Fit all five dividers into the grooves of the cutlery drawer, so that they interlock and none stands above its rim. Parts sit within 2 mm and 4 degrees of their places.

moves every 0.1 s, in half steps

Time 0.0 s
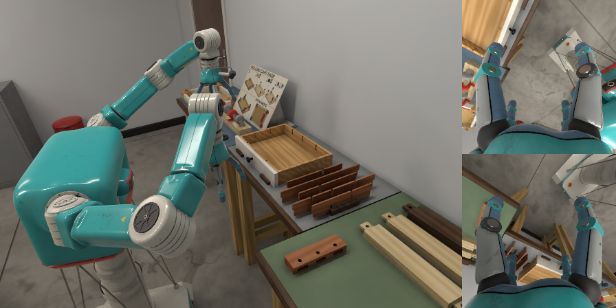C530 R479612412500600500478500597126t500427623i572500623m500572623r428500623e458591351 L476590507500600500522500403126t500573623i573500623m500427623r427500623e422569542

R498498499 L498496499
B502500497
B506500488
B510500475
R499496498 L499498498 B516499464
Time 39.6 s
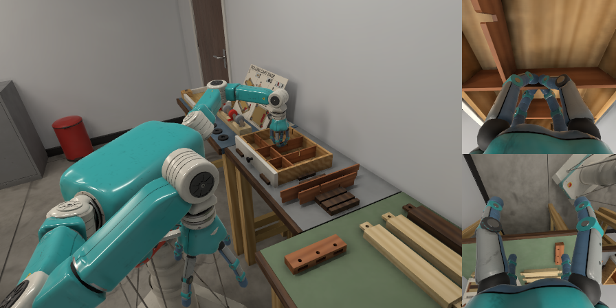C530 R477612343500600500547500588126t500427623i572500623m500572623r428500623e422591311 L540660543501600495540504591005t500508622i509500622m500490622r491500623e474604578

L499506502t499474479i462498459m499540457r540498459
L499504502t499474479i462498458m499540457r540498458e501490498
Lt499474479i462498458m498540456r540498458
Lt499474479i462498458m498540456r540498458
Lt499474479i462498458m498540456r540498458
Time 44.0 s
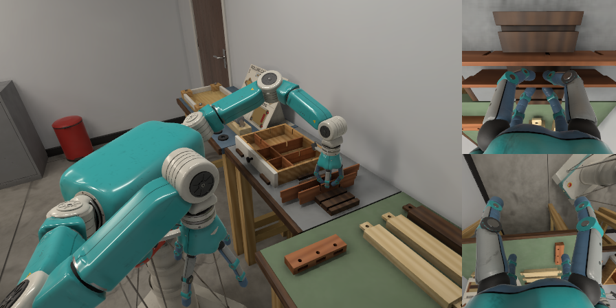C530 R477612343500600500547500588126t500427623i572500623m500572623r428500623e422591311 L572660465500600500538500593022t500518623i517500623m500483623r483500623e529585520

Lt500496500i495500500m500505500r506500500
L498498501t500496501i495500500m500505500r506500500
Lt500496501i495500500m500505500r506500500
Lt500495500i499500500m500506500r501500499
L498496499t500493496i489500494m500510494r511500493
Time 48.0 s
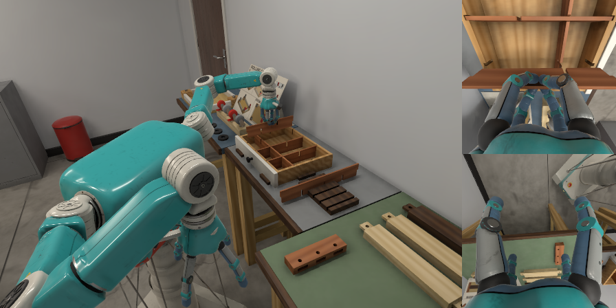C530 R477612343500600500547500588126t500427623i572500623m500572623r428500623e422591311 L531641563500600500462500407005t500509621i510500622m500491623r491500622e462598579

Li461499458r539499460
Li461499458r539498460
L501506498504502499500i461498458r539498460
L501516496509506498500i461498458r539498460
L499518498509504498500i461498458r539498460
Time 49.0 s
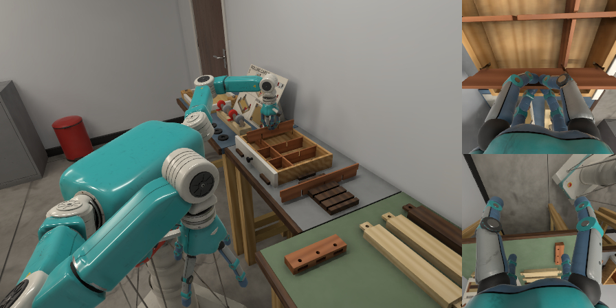C530 R477612343500600500547500588126t500427623i572500623m500572623r428500623e422591311 L532647563501600505460506409005t500509621i510500622m500491623r491500622e461598579

L494498498t500475479i461498458r539498460
L494498498i461498458r539498460
L496498499i461498458r539498460
L498498499t500475480i461498458r539498460
L502500501i461498458r539498460
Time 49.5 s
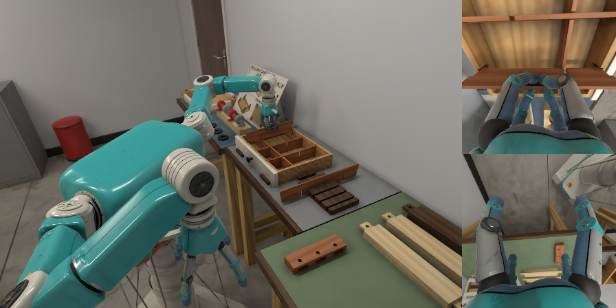C530 R477612343500600500547500588126t500427623i572500623m500572623r428500623e422591311 L531647562501600505460506409005t500509621i510500622m500491623r491500622e460598579

L503502503i461498458r539498460
L501508502i461498458r539498460
L498516501i461498457r539498460
L497520503i461498457m500540454r539498460
L497520503i461498457r539498460
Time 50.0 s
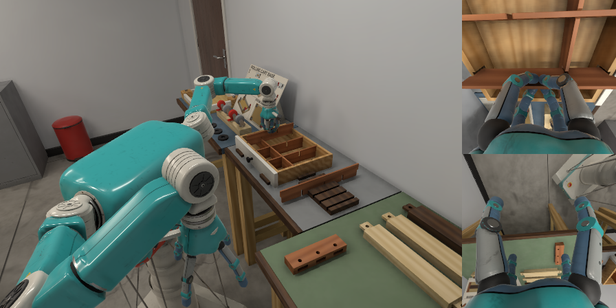C530 R477612343500600500547500588126t500427623i572500623m500572623r428500623e422591311 L531652563501600505460505409005t500509621i510500622m500491623r491500622e460598579

L498512501i461498457r539498460
L500504500i461498457r539498460
L501500498i461498457r539498460
L501498496i461498457r539498460
L501498496i461498457r539498460
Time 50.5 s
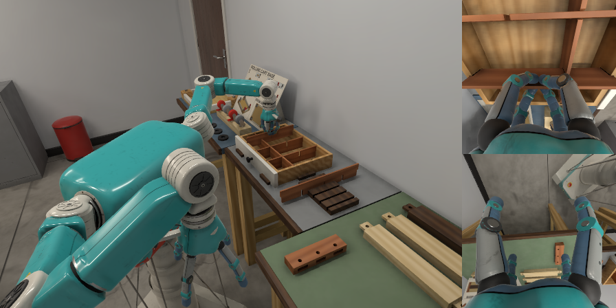C530 R477612343500600500547500588126t500427623i572500623m500572623r428500623e422591311 L531654562501600505460506409005t500509621i510500622m500491623r491500622e461598579

L501498496i461498457r539498460
L499498498i461498457r539498460
L497498497t500475481i461498457r539498460
L496498499i461498457r539498460e498508501
L496498501i461498457m500540453r539498460
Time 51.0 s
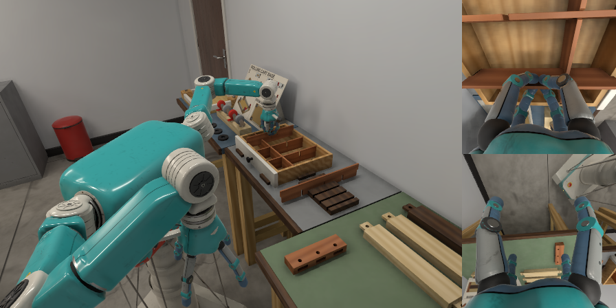C530 R477612343500600500547500588126t500427623i572500623m500572623r428500623e422591311 L531654562501600506460506409005t500509621i510500622m500491623r491500622e461598579

L497500503i461498457r539497460
L498500506t500476481i461498457r539497460
L503498505i461498457r539497460
L505500504i460498457r539497460
L502502501i460498457r539497460
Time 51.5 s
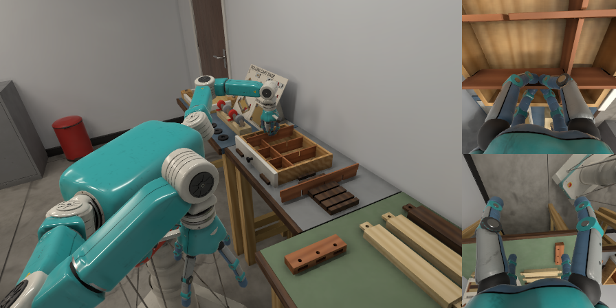C530 R477612343500600500547500588126t500427623i572500623m500572623r428500623e422591311 L531654562501600505460505409005t500509621i510500622m500491623r491500622e461598579

L498502499i460498457r539497460
L498502499i460498457r539497460
Li460498457r539497460
L500498500i460498457r539497460
Li460498457r539497460
L500498500499500502500i460498457r539497460
Li460497457r539497460
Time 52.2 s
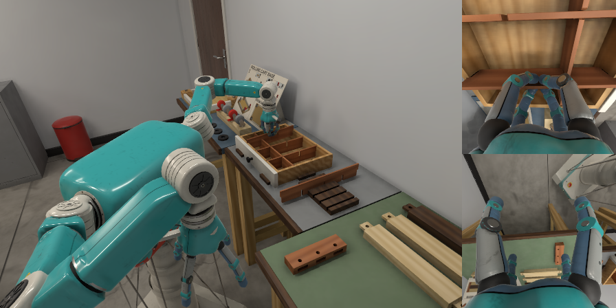C530 R477612343500600500547500588126t500427623i572500623m500572623r428500623e422591311 L531655562502600506460506409005t500509621i510500622m500491623r491500623e461598579

L498496499499500504500i460497457r539497460
L496496499t500476482i460497457r539497460
L496498499i460497457m500540452r539497460
L496500499i460497457r539497460
L496504499i460497457r539497460
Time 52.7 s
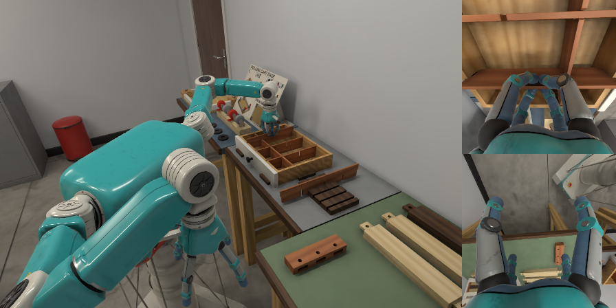C530 R477612343500600500547500588126t500427623i572500623m500572623r428500623e422591311 L531655562500600505460505409005t500509621i510500622m500491623r491500623e461598579

L496508499i460497457r539497460
L498508501i460497456r539497460
L498508501i460497456r539497460
L500508500i460497456r539497460
L500508500i460497456r539497460
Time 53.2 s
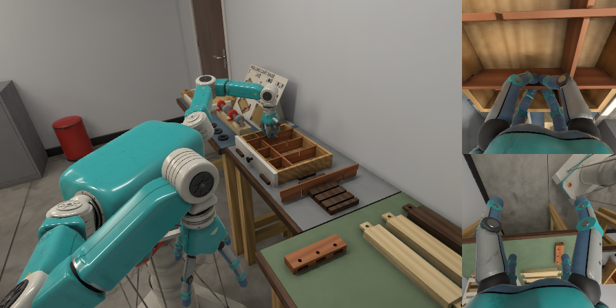C530 R477612343500600500547500588126t500427623i572500623m500572623r428500623e422591311 L531658562500600505460505409005t500509621i510500622m500491623r491500623e462598579

L499508502i460497456r539497460
L499508502i460497456r539497460
L500506500i460497456r539497460
L500504500t500477482i460497456r539497460
L498502499i460497456r539497460
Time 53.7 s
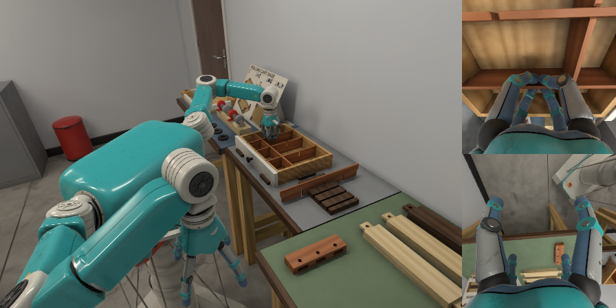C530 R477612343500600500547500588126t500427623i572500623m500572623r428500623e422591311 L531661562500600505460505409005t500509621i510500622m500491623r491500623e462598579

Li460497456r539497460
Li460497456m500540451r539497460
Li460497456r539497460
Lt500479485i462499462m500538458r537498466
Lt500490494i479498486m500522484r520498487
Lt500501500i501500500m500499500r500500501
L498500499t500502500i502500500m500498500r498500500
Lt500503500i503500500m500497500r497500500
L498498499t500503500i504500500m500497500r497500499
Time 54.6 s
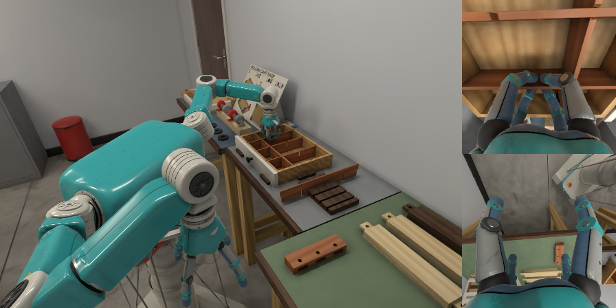C530 R477612343500600500547500588126t500427623i572500623m500572623r428500623e422591311 L531661562500600505460505409012t500513622i512500623m500487623r488500623e462598579

L498494499t500510500i511500500m500490500r489500499
L500484500t500515500i513500500m500486499r485500499e498506499
L499472502t500510501i510500501m500489500r488500500e498506501
L499458502t500504501i505500501m500494501r494500501e498502501
L500448500m500499501r499500501e500496500
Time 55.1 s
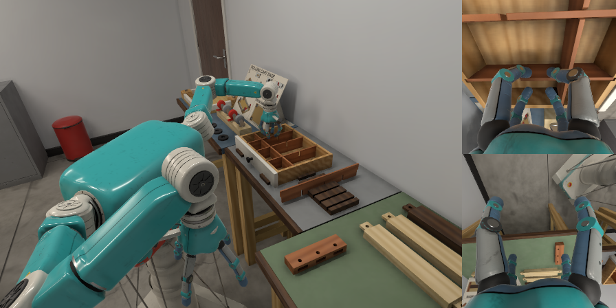C530 R477612343500600500547500588126t500427623i572500623m500572623r428500623e422591311 L531654562500600505460505409037t500525623i524500623m500475623r475500623e462598579

L503448488t500499500e507498498
L510450472
L516462450
L522474433498500501500
L532486413
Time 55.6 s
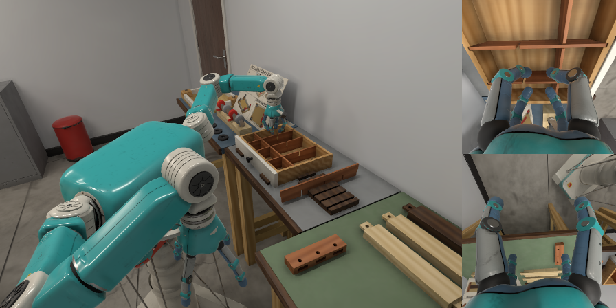C530 R477612343500600500547500588126t500427623i572500623m500572623r428500623e422591311 L536645550499600504460504408036t500525623i525500623m500475623r475500623e468596578

L540492393498500499500
L540496384498498499500
L538498384
L537496386496500499500
L540496384496500499500
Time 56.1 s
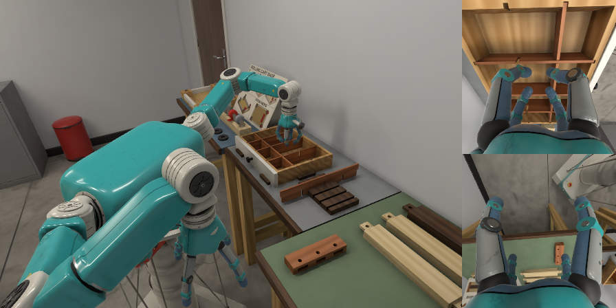C530 R477612343500600500547500588126t500427623i572500623m500572623r428500623e422591311 L547644518499600503460502408036t500525623i525500623m500475623r475500623e492590569

L540496384
L540498382498498499500e584478426
L540498384496498499500e578478418
L540494384e571482414
L534498397
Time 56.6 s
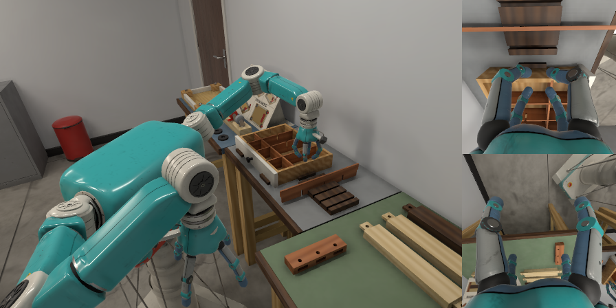C530 R477612343500600500547500588126t500427623i572500623m500572623r428500623e422591311 L557644489499600501461501408036t500525623i525500623m500475623r475500623e516585547

L530496413498500499500
L522496433
L515496454
L507496475498500499500
hold
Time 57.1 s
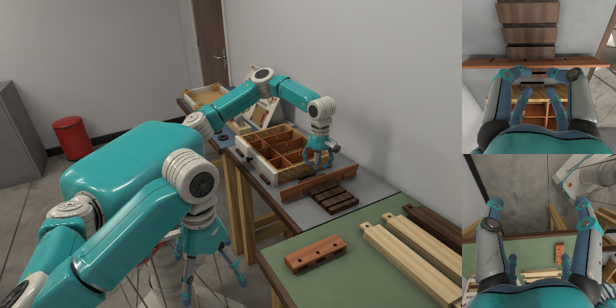C530 R477612343500600500547500588126t500427623i572500623m500572623r428500623e422591311 L563644472499600500462500408036t500525623i525500623m500475623r475500623e524585533

L498496499
hold
Lt500499500i498500500m500502500r502500500
L500518500t500496500i494500500m500505500r505500500
L502550501501498498500t500496500m500506500r505500500
L502564501t500496501i494500500m500506500r505500500
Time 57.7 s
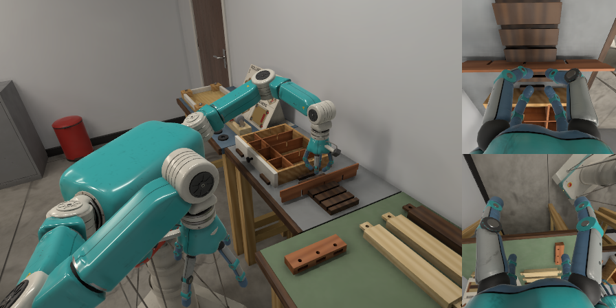C530 R477612343500600500547500588126t500427623i572500623m500572623r428500623e422591311 L563650472500600500462500407029t500522623i521500624m500479623r479500623e525587533

L500558500t500496501i494500500m500506500r506500500
L498540499t500495500i494500500m500506500r506500500
L498524501t500494500i494500500m500506500r506500500e503504497
L498510501t500494500i494500500m500506500r506500500
L498500499t500494500i494500500m500506500r506500500
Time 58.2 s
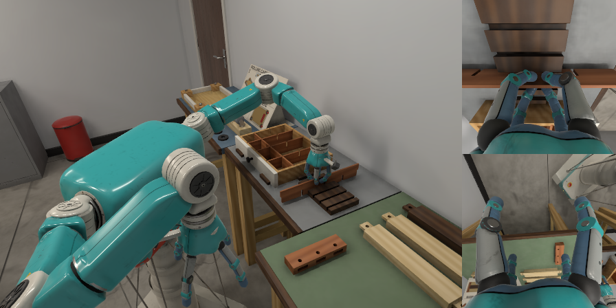C530 R477612343500600500547500588126t500427623i572500623m500572623r428500623e422591311 L564661472500600500462500407014t500514624i513500624m500487624r486500624e527590532

Lt500494499i495500499m500507499r506500499
Lt500497498i494500497m500505497r505500497
Lt500484490i476500483m500524483r523500484
Lt500474480i463500466m500537466r536500468
L498492501t500470474i459500456m500541457r540500459
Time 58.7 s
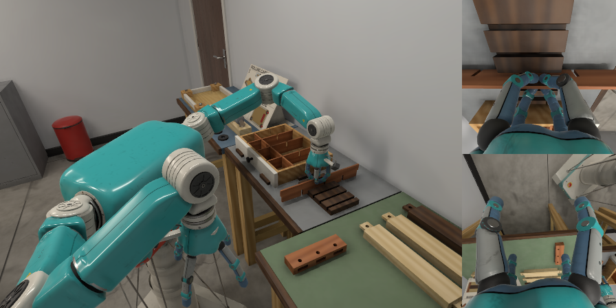C530 R477612343500600500547500588126t500427623i572500623m500572623r428500623e422591311 L564661472500600500462500407005t500509622i509500623m500491623r490500622e527590532

L498484501i460500457m500540457
L500466500t500472476
L501448498
L499434498
L498426501
